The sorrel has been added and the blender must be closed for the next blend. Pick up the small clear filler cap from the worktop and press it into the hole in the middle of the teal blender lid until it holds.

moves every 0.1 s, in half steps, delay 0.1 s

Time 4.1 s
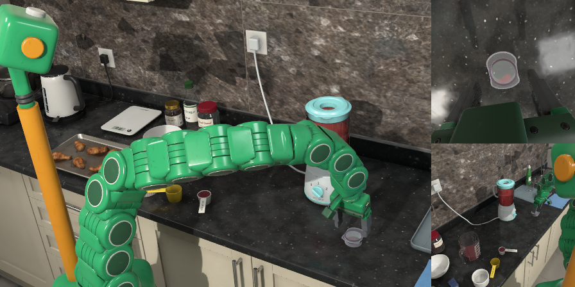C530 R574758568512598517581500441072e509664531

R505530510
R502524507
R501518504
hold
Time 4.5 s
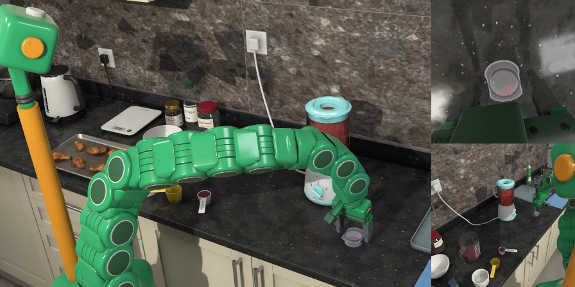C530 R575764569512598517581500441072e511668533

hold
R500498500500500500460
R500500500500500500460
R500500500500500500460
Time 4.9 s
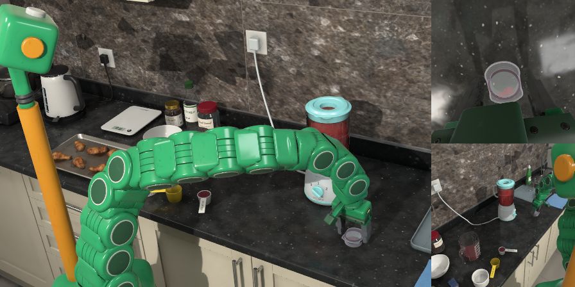C530 R575764569512598517581500441052e512668533

R500500500500500500460
R500500500500500500490
R500500500500500500490
R500500500500500500490
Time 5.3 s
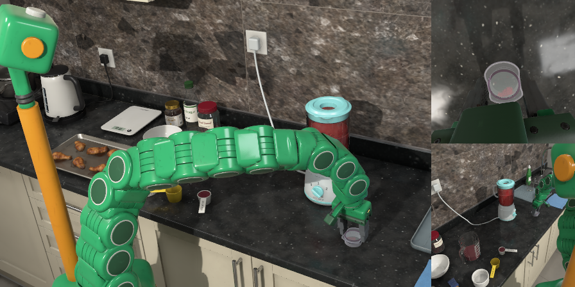C530 R575764569512598517581500441051e512668533

hold
hold
hold
hold
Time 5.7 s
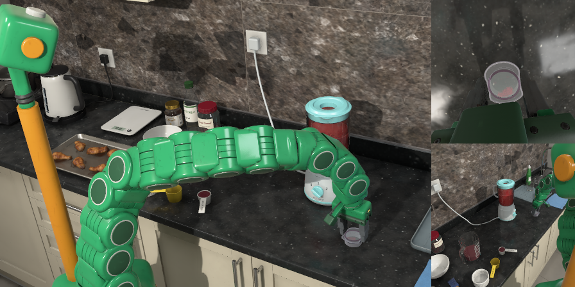C530 R575764569512598517581500441051e512668533

R500482500
R500460500
R499436502503500499500
R498420506
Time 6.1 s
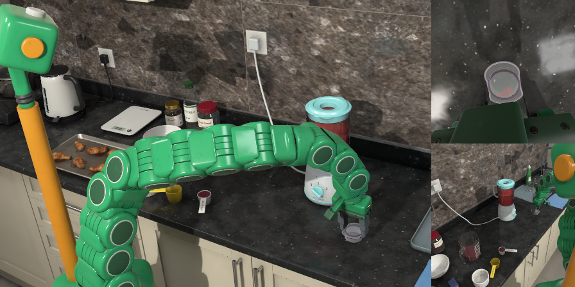C530 R575756569513598517581500441051e509663532

R499406508503498499500
R500396513503500497500
R499390515503500497500
R500390519505500497500
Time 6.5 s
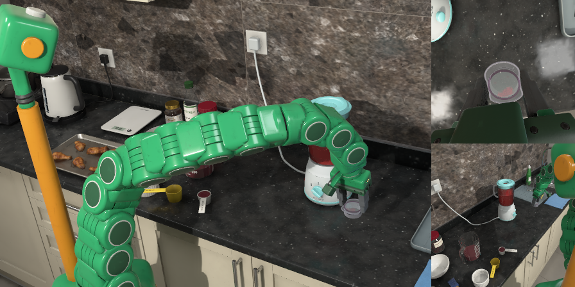C530 R574734572515597520581500441051e504651533

R498394525
R500396527503500497500
R495398534503500497500
R496398539503500497500
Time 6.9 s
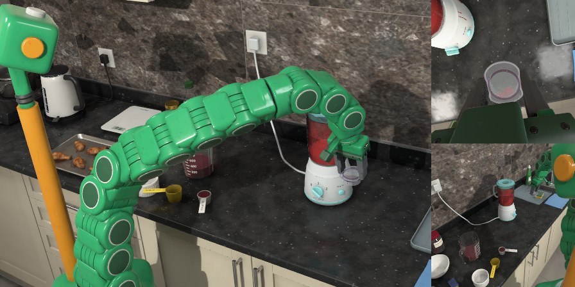C530 R573711578517596523581500441051e499641539

R493402546503500497500
R493406554503500497500
R490414564505500497500
R490420577
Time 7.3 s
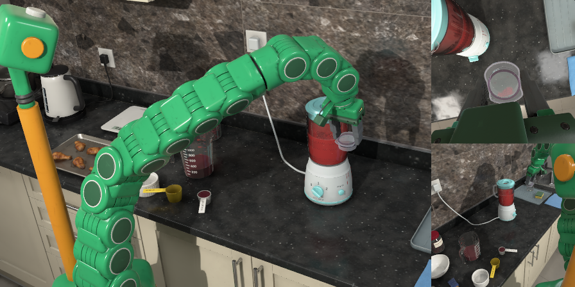C530 R572690589519595526581500441051e496633550

R487438586503500497500e489494580
R486454596503500497500
R483472604503500499500
R483486604e494502572
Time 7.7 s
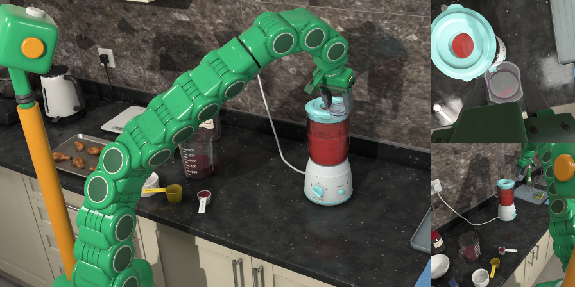C530 R568679609519594528581500441051e494633568

R485502592
R487506573
R491504554
R495506534
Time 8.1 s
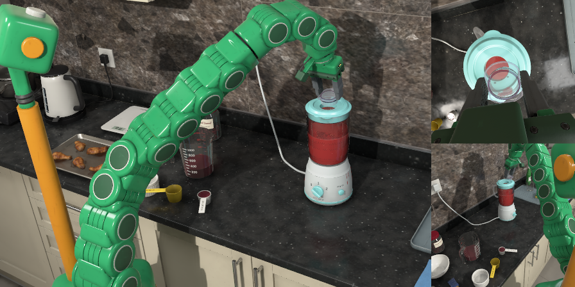C530 R565680626520594528581500441051e493635579

R499504516
hold
hold
R498502499
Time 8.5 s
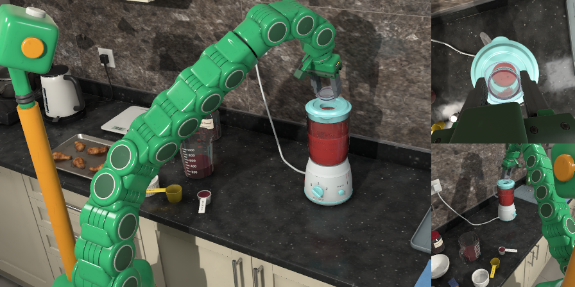C530 R565680628520594528581500441051e493635581

R500502500
R501504503
R504510506
R504512508
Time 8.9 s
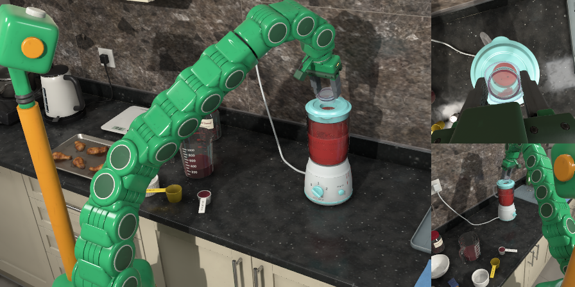C530 R565682628520594528581500441051e494636581

R503512505
R501512503
R501510503
R500510500
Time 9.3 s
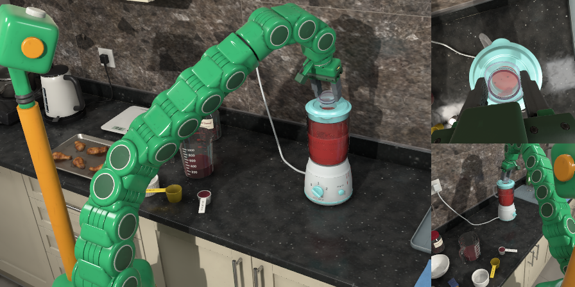C530 R566684629520594528581500441051e494636581

R498510499
R497506497
R497504497
R499504497497500501500
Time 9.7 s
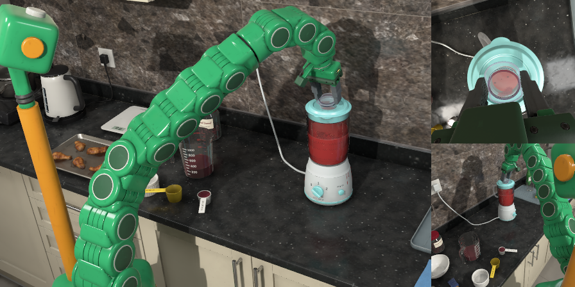C530 R566686629520594528581500441051e493636579

R500504500494500504500
R502506501489500507500
R502512501487500508500
R502510501489500509500e526530542
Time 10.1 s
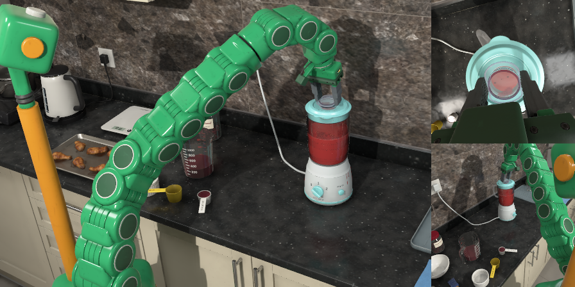C530 R566688629516596522581500441051e497640587

R501510503489500507500e526526531
R499512502e517512514
R499512502e506498496
R500512500e502492486
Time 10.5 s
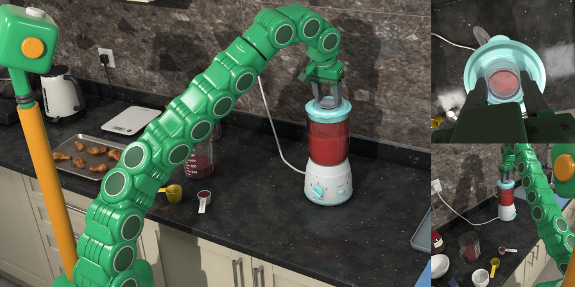C530 R566689629513598517581499441051e500643590

R499514502499500502500e504492489
hold
hold
hold
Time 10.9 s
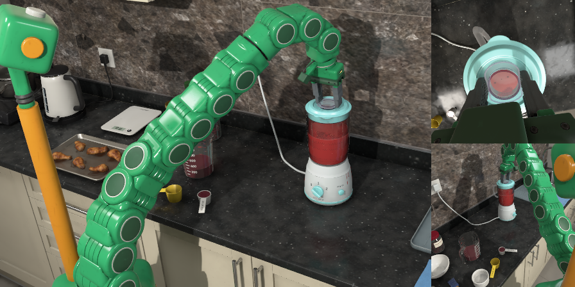C530 R566689630513598517581500441051e500642589

R500508500
R498504499499500502514e501494492
R498502499500500500507e501492492
hold
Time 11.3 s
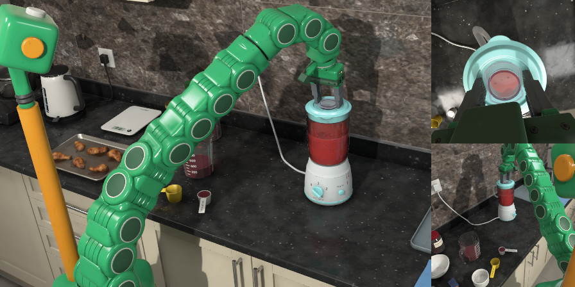C530 R566690630513598517581500442058e500641588

hold
hold
R498490499
R498480499e504498499
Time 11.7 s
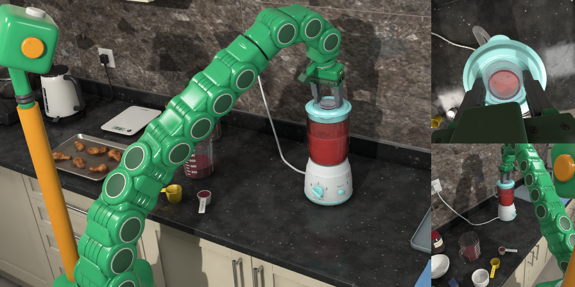C530 R566689629512598517581500442058e500641588

R497472497e506494496
R496468494e506490489
R489466490502500501536e500480481
R472460483e483468474
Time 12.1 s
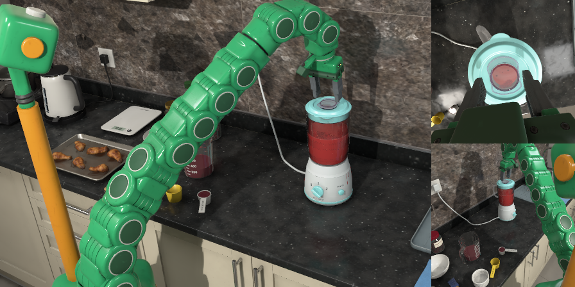C530 R564682628513598517581500441065e501638586

R458456474
R449460469
R446468466
R448472466
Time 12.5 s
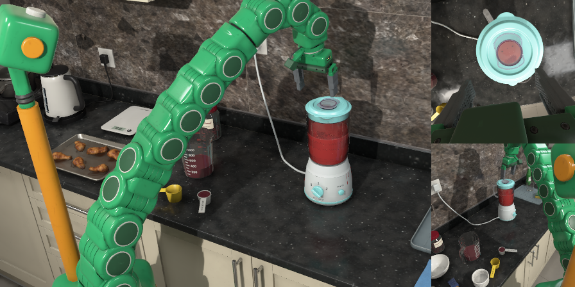C530 R554674622513598518581500442094e490626577

R453480470
R462484475
R473488481
R485494489
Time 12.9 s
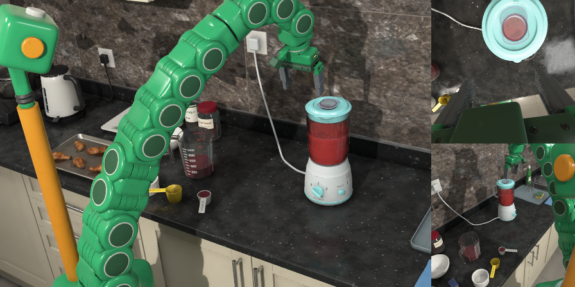C530 R545671616513598518581500442094e481619570

hold
hold
hold
hold
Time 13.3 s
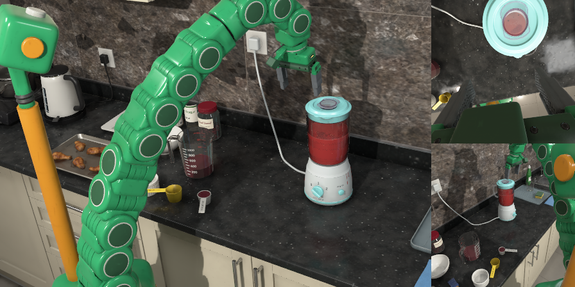C530 R545671616512598517581500442094e480619570

hold
hold
hold
hold
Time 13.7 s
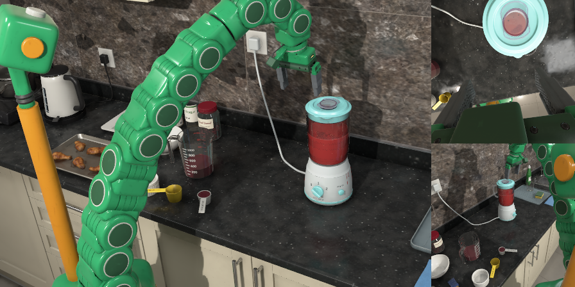C530 R545671616512598517581500442094e481619570

hold
hold
hold
hold
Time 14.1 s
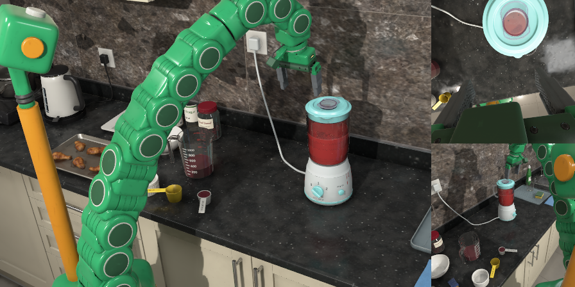C530 R545671616512598517581500442094e481619570

hold
hold
hold
hold
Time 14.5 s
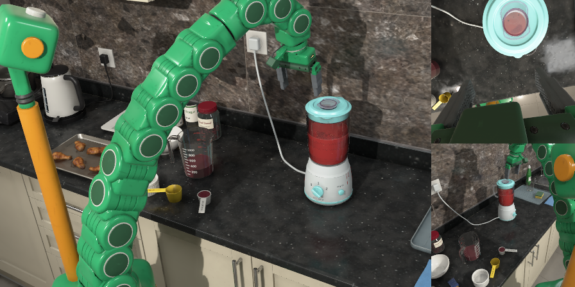C530 R545671616512598517581500442094e481619570

done
